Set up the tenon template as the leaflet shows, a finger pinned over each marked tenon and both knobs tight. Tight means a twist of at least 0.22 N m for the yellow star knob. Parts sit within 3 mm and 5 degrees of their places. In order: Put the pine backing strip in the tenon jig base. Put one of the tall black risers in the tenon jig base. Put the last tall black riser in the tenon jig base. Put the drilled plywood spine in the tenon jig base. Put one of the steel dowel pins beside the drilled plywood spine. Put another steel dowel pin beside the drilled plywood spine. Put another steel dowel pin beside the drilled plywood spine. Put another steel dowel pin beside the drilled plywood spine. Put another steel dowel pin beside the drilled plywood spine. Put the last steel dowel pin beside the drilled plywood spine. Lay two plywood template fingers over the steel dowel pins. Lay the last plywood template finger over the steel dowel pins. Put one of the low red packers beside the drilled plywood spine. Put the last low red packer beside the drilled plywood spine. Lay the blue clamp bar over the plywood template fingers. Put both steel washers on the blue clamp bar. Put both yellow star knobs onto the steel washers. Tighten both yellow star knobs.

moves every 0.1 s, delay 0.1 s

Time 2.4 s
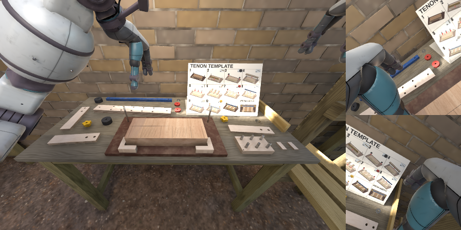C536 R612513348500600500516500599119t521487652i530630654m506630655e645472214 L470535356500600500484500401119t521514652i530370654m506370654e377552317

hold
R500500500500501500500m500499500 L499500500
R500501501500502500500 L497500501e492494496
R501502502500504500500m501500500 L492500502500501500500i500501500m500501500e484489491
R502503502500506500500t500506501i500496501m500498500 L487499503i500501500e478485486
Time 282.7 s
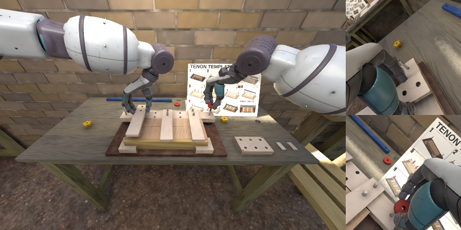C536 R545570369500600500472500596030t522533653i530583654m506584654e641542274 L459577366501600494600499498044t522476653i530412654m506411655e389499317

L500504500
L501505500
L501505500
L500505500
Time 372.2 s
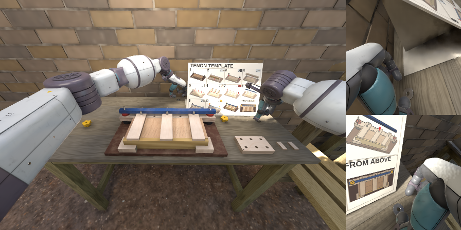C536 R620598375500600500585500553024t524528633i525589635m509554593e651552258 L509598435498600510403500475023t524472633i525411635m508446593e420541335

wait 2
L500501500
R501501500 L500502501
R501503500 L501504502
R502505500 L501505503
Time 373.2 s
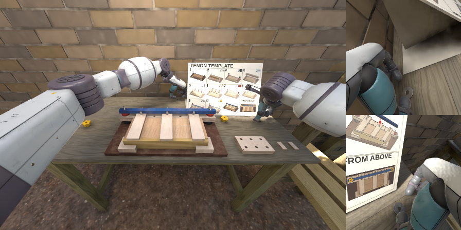C536 R620600375500600500585500553024t524528633i525589635m509554593e651553257 L509601437497600510403500475023t524472633i525411635m508446593e422543335

R500506500 L501505501
R500506500 L501506501
R500505500 L500505501
R500503500 L499504500
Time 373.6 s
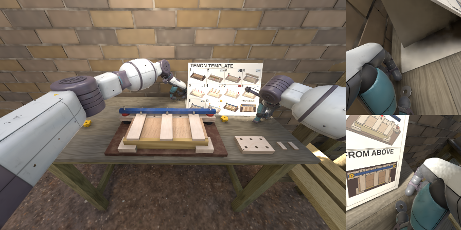C536 R621603375500600500585500553024t524528633i525589635m509554593e651554257 L510603437498600510403500475023t524472633i525411635m508446593e423544336

R500502500 L500502500
L500501500
R500501500
hold
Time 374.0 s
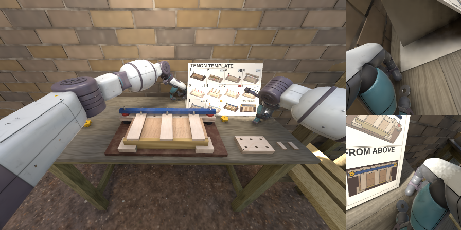C536 R621604375500600500585500553024t524528633i525589635m509554593e651555257 L510604437498599510403500475023t524472633i525411635m508446593e423545336

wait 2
R500501500 L500501500
hold
R500502500 L500502500
hold
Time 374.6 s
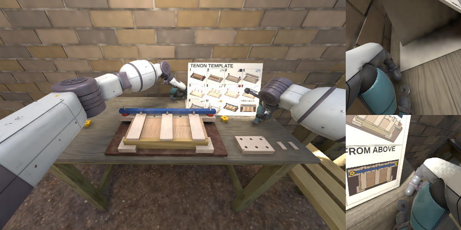C536 R621604375500600500585500553024t524528633i525589635m509554593e651555257 L509604437498599510403500475023t524472633i525411635m508446593e423545336

R500502500 L500502500
hold
R500502500 L500502500
Ri500500501
L500502500
R500502500
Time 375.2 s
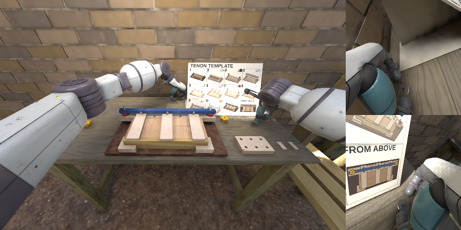C536 R621605375500600501585500553023t524528633i525589635m509554593e651555257 L510605437498599510403500475023t524472633i525411635m508446593e423545336

Li499500500
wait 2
Li500500501
L500502501500500500500
R499502500500501499500 L500502501500500499500
Ri499500501 L499502500
R499502500500500498500 L499502500501500499500i499500501
L499502500501500499500
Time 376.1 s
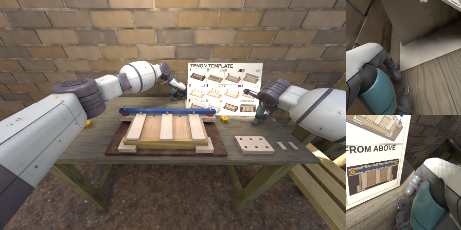C536 R621605375501600501585498552023t524528633i525589635m509554593e651555257 L510605437499600510403502475023t524472633i525411635m508446593e422546335

hold
R500501500 L500501501
R500502500
L500502501
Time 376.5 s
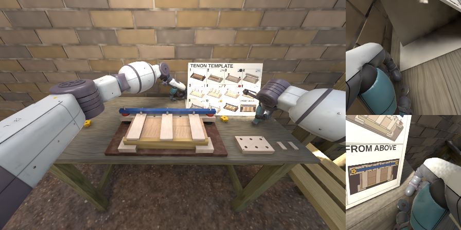C536 R621604375502600501585497552023t524528633i525589635m509554593e650555258 L510605437500599511403503475022t524472633i525412635m508446593e422546335

hold
Li500499500
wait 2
L500501500i499499501
hold
R500502500500500500500
R500502500501500499500 L500502500500500499500
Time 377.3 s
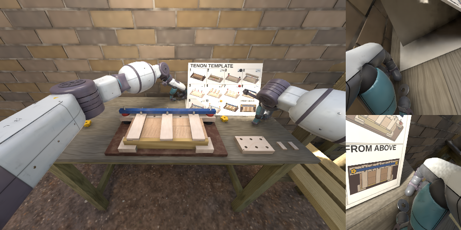C536 R621605375502600501585497552023t524528633i525589635m509554593e651555257 L509605437500599511403503475023t524472633i525411635m508446593e421546335

hold
R500502500501500499500 L500502500500500498500
R500502500i500500499
hold
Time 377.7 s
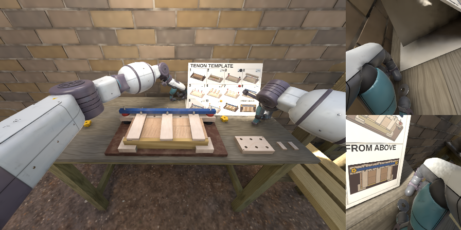C536 R621605375504600503585495552023t524528633i525589636m509554593e651556257 L509605437502599511403505475023t524472633i525411636m508446593e420547335

Rt500500501
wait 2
Rt500502501i500498501 Lt500498500i500503499
Rt500504500i501496500 Lt500495500i501505499
Ri501495500 Li501505500
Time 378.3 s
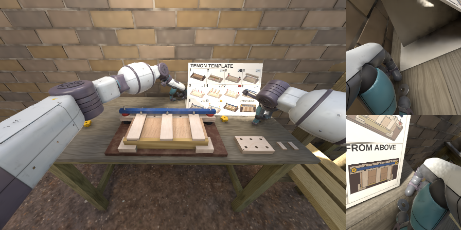C536 R620605375504600503585496552021t524529633i525587635m509554593e651556257 L509605437502599511403505475020t524470633i525414635m508446593e420547335

R501501501t500504500i501495500 Li501505500
Ri500495500 L501501501i500505500
Ri500495500 Li500505500
Rt500502500i500495500 Lt500498500i500505500
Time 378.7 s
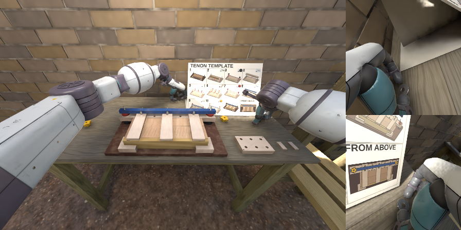C536 R621605375504600503585495552014t524533633i526580635m509554593e651556257 L509605437502599511403505475013t524467633i526420635m508446593e421547335

Rt500503500i501495500 Lt500497500i501505500
R500501500499500500500t500504500i501495500 Lt500496500i501505500
Rt500504500i501495500 Lt500496500i501504500
R500501500500500500500t500499500i500499500 Lt500501500i500501500
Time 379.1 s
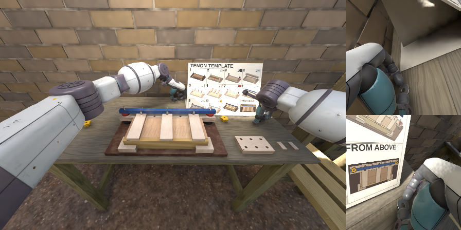C536 R621605375504600502585496552009t524535634i527576636m509554593e651556257 L509605437502599511403505475009t524464633i527423636m508446593e421547335

R500501500t500501499i500497498m500500497 Lt500498499i500502499m500500498
R500500501t500502499m500499496 L500500500i500503498m500501496
R500497501t500504499i500496499 L499498500t500496499i500503499
R500494500i501496499m500500496 L499495500i500504499m500500496
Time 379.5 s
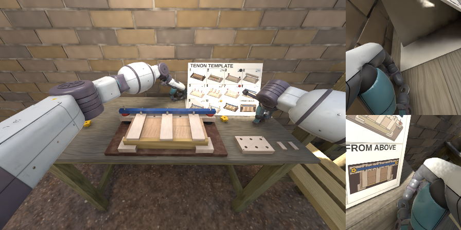C536 R621604375504600502585496552009t524535634i526576635m509554590e651555257 L509604437502599511403505475009t524465633i526424635m508447589e420547335

R500492500m500500496 L500492500i501504499m501500496
R500492500i501496498m500500496 L500491500m501500496
R500493500m500500496 L500491500t500496498m500500496
R500494499 L500493500
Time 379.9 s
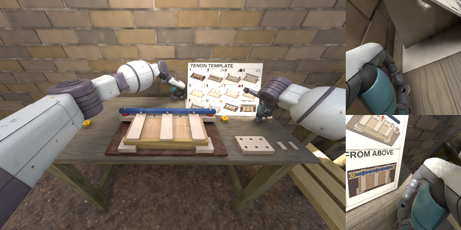C536 R621601375504600502585496552009t524535634i527576636m509554585e651555257 L509601437502599511403505475009t524464634i527424636m509446585e420546335

R501495499m500501497 L500495500m500499497
hold
L500499500
hold
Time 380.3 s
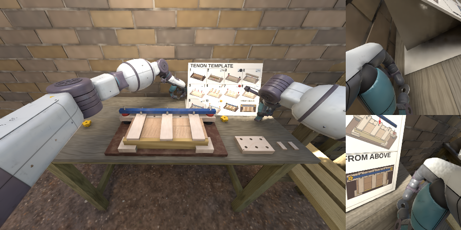C536 R621600374504600502585496552010t524535634i527576636m509555582e651554257 L509600437502599511403505475009t524464633i527424636m509445582e420545335

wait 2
R499498500 L498499499
R497496499 L496498498
R495493498 L492496497
R493490496 L488495495
